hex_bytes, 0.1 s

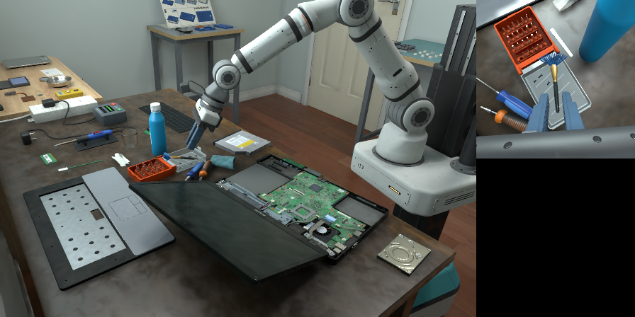R -127 486 952, -45 88 -12, -25 0 97, 18. Base. Camera 546, 1 49 87, 100 -2 0

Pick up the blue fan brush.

80A80082A7FF86D7FCD61800800800
